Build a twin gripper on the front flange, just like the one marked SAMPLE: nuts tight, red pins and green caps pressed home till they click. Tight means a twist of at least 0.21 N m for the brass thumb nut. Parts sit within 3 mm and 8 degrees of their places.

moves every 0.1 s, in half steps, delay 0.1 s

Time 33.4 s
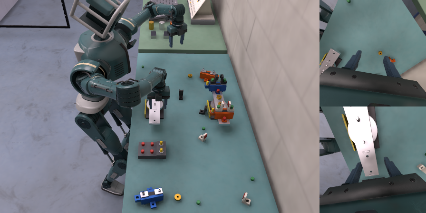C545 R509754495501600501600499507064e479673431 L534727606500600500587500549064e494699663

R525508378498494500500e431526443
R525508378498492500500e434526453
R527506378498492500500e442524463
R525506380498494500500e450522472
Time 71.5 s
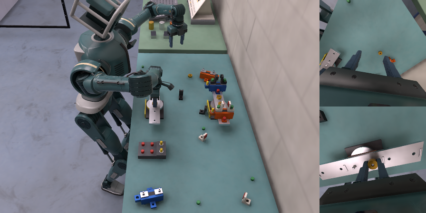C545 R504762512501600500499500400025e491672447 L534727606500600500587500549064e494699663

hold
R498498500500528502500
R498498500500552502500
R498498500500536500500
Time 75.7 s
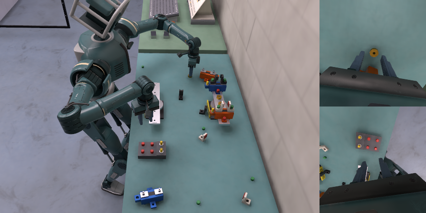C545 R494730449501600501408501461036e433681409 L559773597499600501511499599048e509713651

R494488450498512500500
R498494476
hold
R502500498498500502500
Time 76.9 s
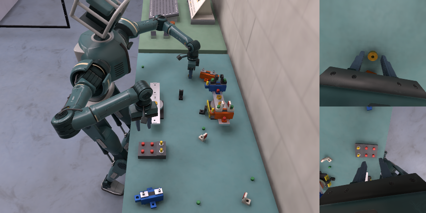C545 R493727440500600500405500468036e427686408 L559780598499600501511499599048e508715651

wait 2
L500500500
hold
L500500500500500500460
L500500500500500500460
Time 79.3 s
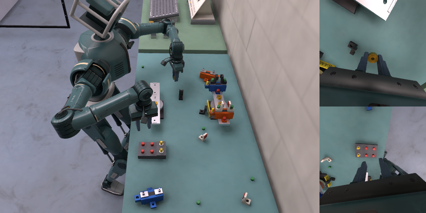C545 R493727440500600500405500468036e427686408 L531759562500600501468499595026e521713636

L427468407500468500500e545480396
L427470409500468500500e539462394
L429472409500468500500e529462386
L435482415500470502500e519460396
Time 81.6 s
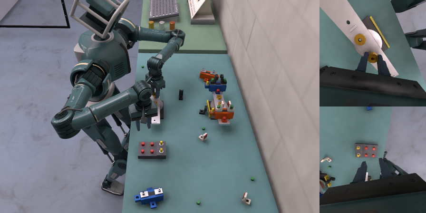C545 R493727440500600500405500468036e427686408 L504760526500600501433499574026e533709595

L500514500
L500512500
hold
hold
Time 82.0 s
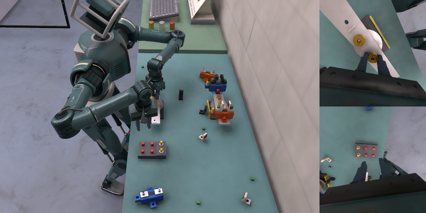C545 R493727440500600500405500468036e427686408 L504762526500600501433499574026e533710595

hold
L502502498498550500500
L502502498498600500500
L502502498500616500500
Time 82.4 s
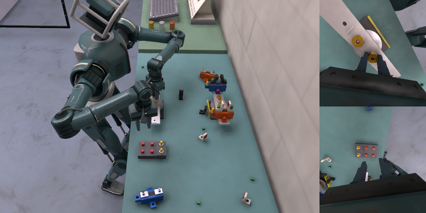C545 R493727440500600500405500468036e427686408 L504762526500600501454499589026e533709595

L502502498500616500500
L502502498498620500500
L502502498498620500500
L502502498500618500500
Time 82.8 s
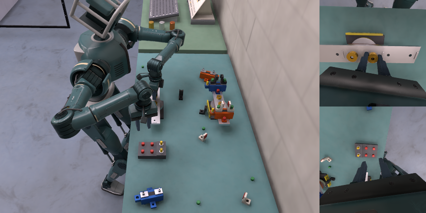C545 R493727440500600500405500468036e427686408 L504762526500600501541500591026e534708595

L500502498500616500500e502486500
L500502498498618502500
L500502498498618502500
L500502498500618500500
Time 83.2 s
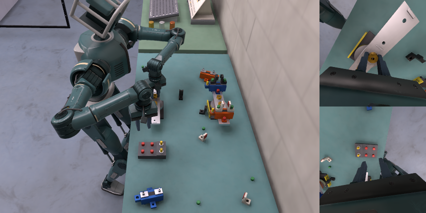C545 R493727440500600500405500468036e427686408 L504762526500600500593500536026e534706595

L500502498500618500500
L500502498498618502500
L500502500498616502500
L500502500500618500500e502488502
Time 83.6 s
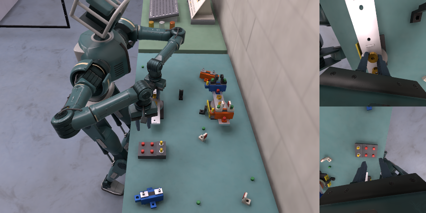C545 R493727440500600500405500468036e427686408 L504763526500600501586501450025e534705595

L502502500500618500500
L502502498500616500500
L502502498500618500500
L502502498500618500500
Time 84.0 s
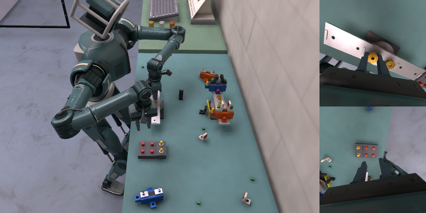C545 R493727440500600500405500468036e427687408 L503763526500600501514501401025e534703595

L502502498498618500500
L502502498498618502500e500490502
L502502498498618500500
L502500498498616500500
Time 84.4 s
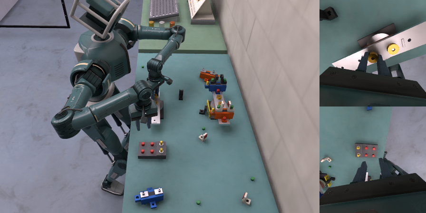C545 R493727440500600500405500468036e427686408 L504763526499600501431500428025e534702595

L502500498500608500500
L502500498500568500500
L502500498498524500500
hold
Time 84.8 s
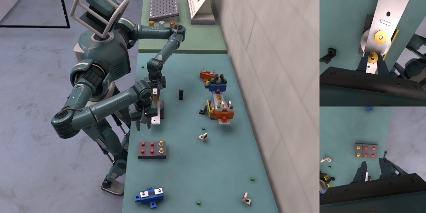C545 R493727440500600500405500468036e427686408 L504763526500600501400500493025e534701595

hold
L500500498500500500515
L500500498500498500511
L500500498
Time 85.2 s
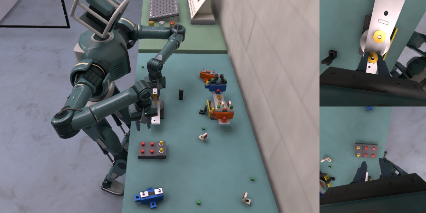C545 R493727440500600500405500468036e427686408 L504763526500600501400500495029e534701595

hold
hold
hold
L500500500500452500500
L500500500500402500500
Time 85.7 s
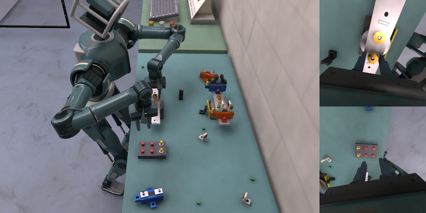C545 R493727440500600500405500468036e427686408 L504763526499600501400500494036e534701594

L500500500500384500500
L500500500502382500500
L500500500502382500500
L500500498500382498500
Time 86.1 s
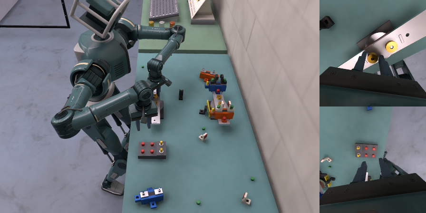C545 R493727440500600500405500468036e427686408 L504763526499600501436500423036e534702595

L500500500500382498500
L500500500500384500500
L500500500500382500500
L500500500500382500500e500498500
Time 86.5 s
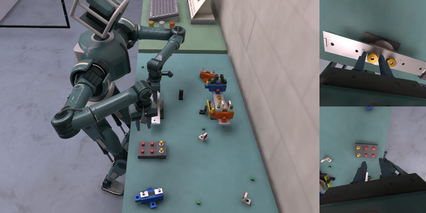C545 R493727440500600500405500468036e427686408 L504763526500600500521500402036e534704595

L500500500500384500500
L500500500502384500500
L500500500502382500500
L500500500500384500500
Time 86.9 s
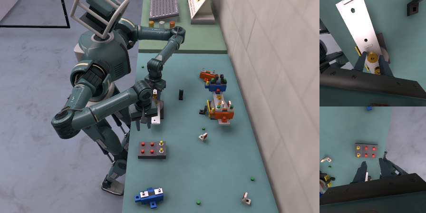C545 R493727440500600500405500468036e427687408 L504763526499600501594501466036e534704594

L500500500500384498500
L500500500500384500500
L500500500500382500500
L500500500502382500500
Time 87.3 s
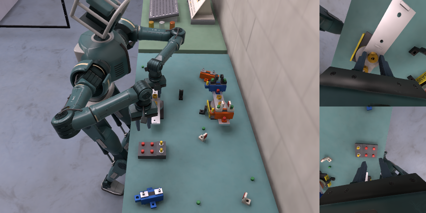C545 R493727440500600500405500468036e427687408 L504763526499600500591501542036e534706595

L500500500502382500500
L500500500500384498500
L500500500500384498500
L500500500500382500500
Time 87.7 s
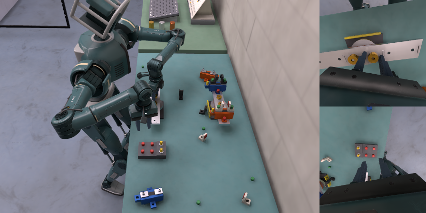C545 R493727440500600500405500468036e427687408 L504763526500600500524500597036e534707595

L500502500502384500500
L500500500502392500500
L500500500500432500500
L500500500500476500500
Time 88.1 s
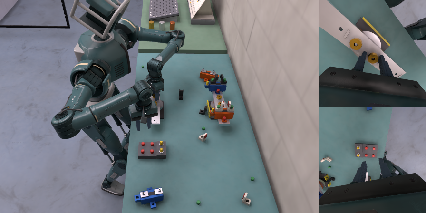C545 R493727440500600500405500468036e427687408 L504763526500600501441499581036e533710595

hold
hold
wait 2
L498500502
hold
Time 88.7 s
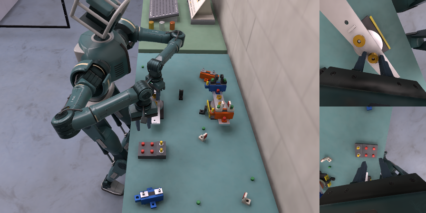C545 R493727440500600500405500468036e427687408 L504763526500600501433499574036e533710595

L500500500
hold
L500500500500500500464
hold
hold
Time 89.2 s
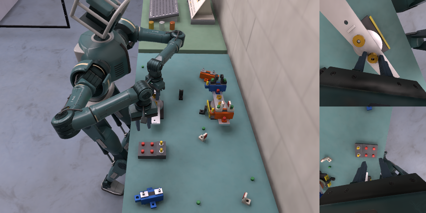C545 R493727440500600500405500468036e427687408 L504763526500600501433499574030e533710595

hold
hold
hold
L500500500500550500500
L500500500500600500500
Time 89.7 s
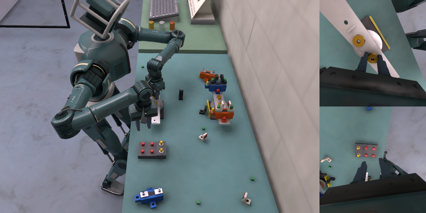C545 R493727440500600500405500468036e427687408 L504763526500600501437499578026e533710595

L500500500498614502500
L500500500498618502500
L500500500500618500500
L500500500498618500500e500484498
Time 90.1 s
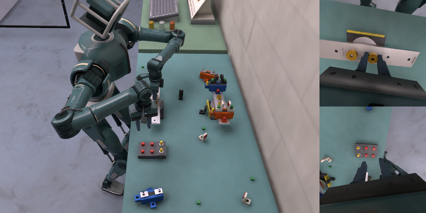C545 R493727440500600500405500468036e427687408 L504763526499600501519499598026e533709595

L500500498498618500500
L500500498498618500500
L500500498498618500500
L500500500500618500500
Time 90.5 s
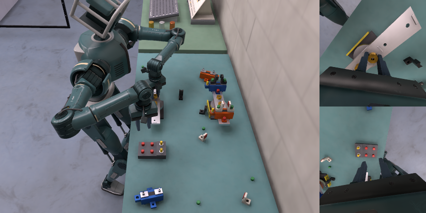C545 R493727440500600500405500468036e427686408 L504763526500600500589500546026e534706595

L500500500500618500500
L500500500500618502500
L500500500500616502500
L500500500500616502500
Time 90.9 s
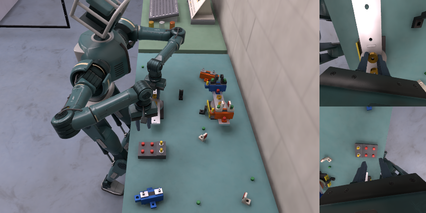C545 R493727440500600500405500468036e427686408 L504763526500600501591501460025e534705595

L500500500500618502500e500488498
L500500500498618502500
L500500500498618502500
L500500500500616500500
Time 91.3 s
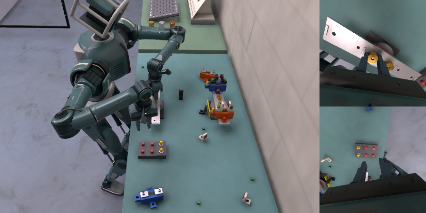C545 R493727440500600500405500468036e427686408 L504763526499600500525501403025e534703595

L500500500500618500500
L500500500498616500500
L500500500498618500500
L500498500500620502500
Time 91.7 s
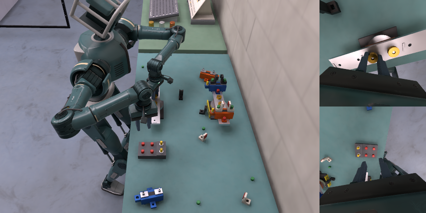C545 R493727440500600500405500468036e427686408 L504763526500600500431500428025e534702595

L500498500500616502500e500488498
L500498500500610500500
L500498500500570500500
hold
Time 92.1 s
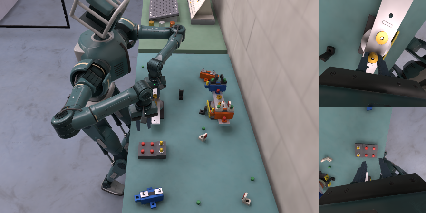C545 R493727440500600500405500468036e427686408 L504763526500600501401500490025e534701594

hold
hold
hold
hold
hold
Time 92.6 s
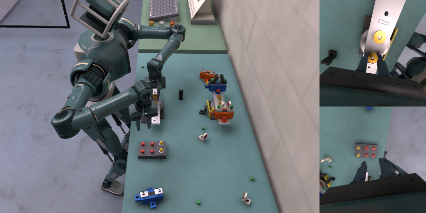C545 R493727440500600500405500468036e427686408 L504763526500600501400500494025e534701594

hold
L500498500500500500515
L500498500500500500511
L500498500
hold
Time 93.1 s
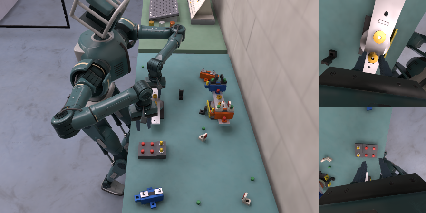C545 R493727440500600500405500468036e427686408 L504762526500600501400500494036e534701594

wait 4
L498502500
hold
L500502500
hold
hold
L500500500500450500500
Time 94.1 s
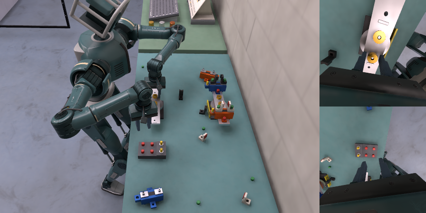C545 R493727440500600500405500468036e427686408 L504763526500600501400500494036e534701594

L500500500500400500500
L500500500500386500500
L500500500500386498500
L500498500500384498500
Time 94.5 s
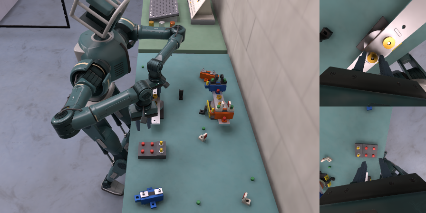C545 R493727440500600500405500468036e427686408 L504763526499600501421500439036e534702595

L500498500500382500500
L500500500500382500500
L500502500500382500500
L500500500500384500500e500498500
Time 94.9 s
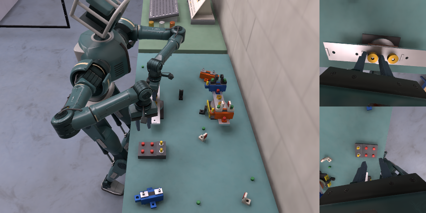C545 R493727440500600500405500468036e427686408 L504763526500600500499500400036e534703595

L500500500502384500500
L500500500500382500500
L500500500500382500500
L500500500500382500500
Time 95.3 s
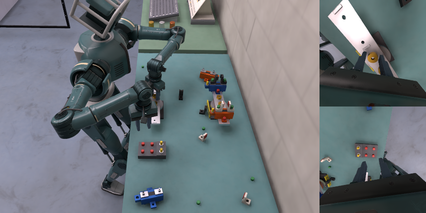C545 R493727440500600500405500468036e427686408 L504763526500600500584501446036e534704595

L500500500500384500500
L500500500502384500500
L500500500502382500500
L500500500500382498500
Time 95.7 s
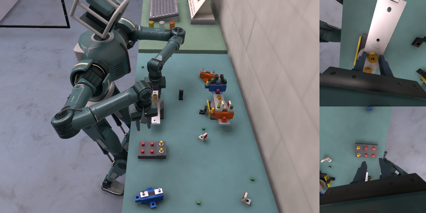C545 R493727440500600500405500468036e427686408 L504763526499600501598501521036e534705595

L500500500500382498500
L500500500500384500500
L500500500500382500500
L500500500502382500500
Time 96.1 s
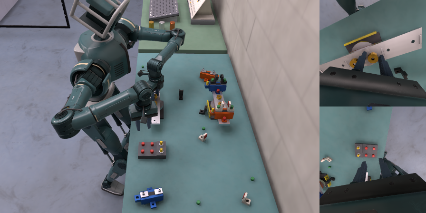C545 R493727440500600500405500468036e427686408 L504763526500600500534500594036e533708595

L500500500502384500500
L500500500500382500500
L500500500500392500500
L500500500500432500500
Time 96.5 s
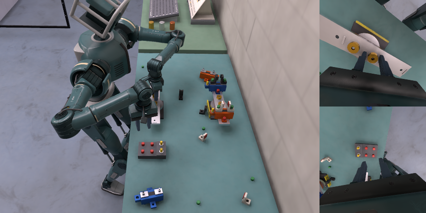C545 R493727440500600500405500468036e427686408 L504763526499600500458499591036e533710595

hold
L500500500500496500500
hold
hold
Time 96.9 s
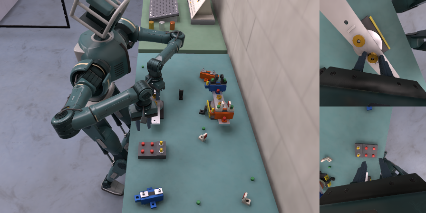C545 R493727440500600500405500468036e427686408 L504763526499600500432499574036e533711595

L500500500500500500464
hold
hold
hold
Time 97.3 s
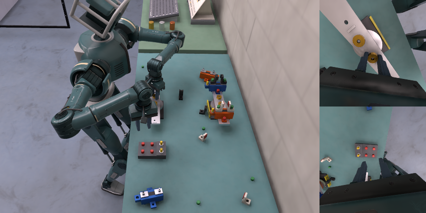C545 R493727440500600500405500468036e427686408 L504763526499600500432499574026e533711595

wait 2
L500500500500550500500
L500500500500600500500
L500500500500616500500e502482498
L500500500500618500500
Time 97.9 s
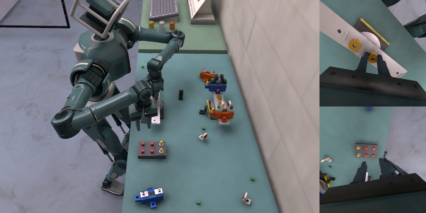C545 R493727440500600500405500468036e427686408 L504763526499600501475499597026e533709595

L500500500500618500500
L500500500498616500500
L500500498498618500500
L500500498500618500500
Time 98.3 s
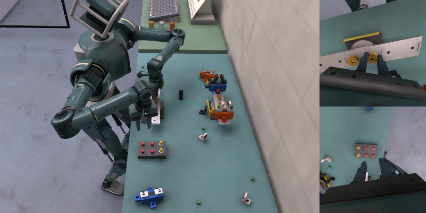C545 R493727440500600500405500468036e427686408 L504763526500600501550500586026e534707595

L500500498500616500500
L500500498498616502500
L500500500498616502500
L500500500500616500500e502486502
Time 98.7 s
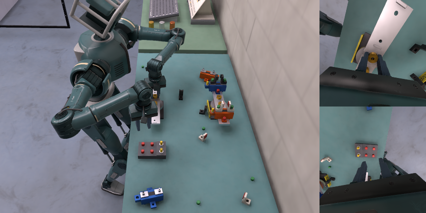C545 R493727440500600500405500468036e427686408 L504763526500600501599500514025e534706595

L500500500500618500500
L500500500500620502500
L500500500500618502500
L500498500500618502500
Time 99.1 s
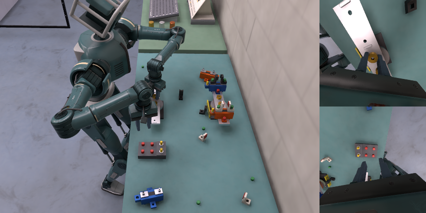C545 R493727440500600500405500468036e427686407 L504763526500600501573501431025e534704595

L500498500500618500500
L500498500498616500500
L500498500498618502500
L500498500500616500500
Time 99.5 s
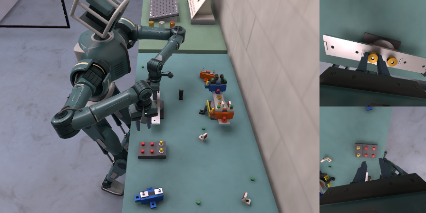C545 R493727440500600500405500468036e427686407 L504763526500600500491500400025e534703595

L500498500500618500500e500488496
L500498500500616500500
L500498500500620500500
L500498500500610502500
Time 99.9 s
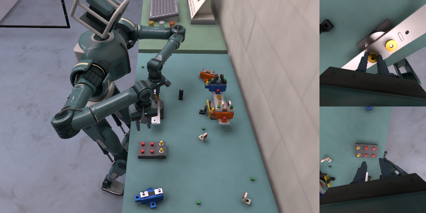C545 R493727440500600500405500468036e427686408 L504763526500600501417500444025e534701595

L500498498500566502500
L500498498500524500500
hold
hold
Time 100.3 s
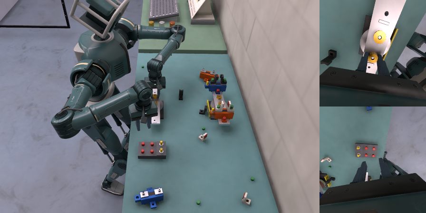C545 R493727440500600500405500468036e427686408 L504763526500600501400500494025e534701594

L500498500498498500515
L500498500498498500511
hold
hold
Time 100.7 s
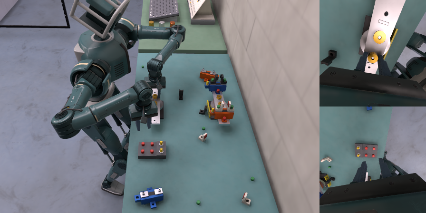C545 R493727440500600500405500468036e427686408 L504763526499600500400500494035e534701595

hold
hold
L498502500500450500500
L498500500500400500500
L500500500502386500500
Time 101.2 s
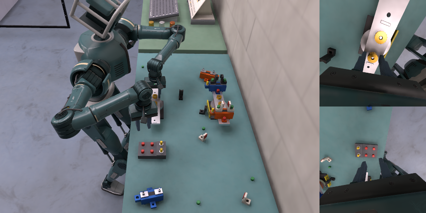C545 R493727440500600500405500468036e427686408 L504763526500600500402500478036e534701595

L502500500502386500500e500496498
L500500500500384500500
L500500500500382500500
L500500500500384500500
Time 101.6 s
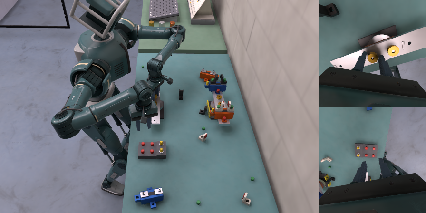C545 R493727440500600500405500468036e427686408 L504763526499600500455500411036e534702595

L500500500502384498500
L500500500502382500500
L500500498500382500500
L500500500500382500500
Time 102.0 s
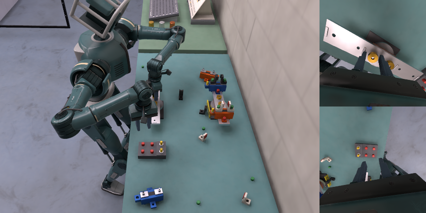C545 R493727440500600500405500468036e427686408 L504763526499600501542501409036e534703595

L500500500500384500500
L500500500500384498500
L500500500502382498500
L500500500502384500500
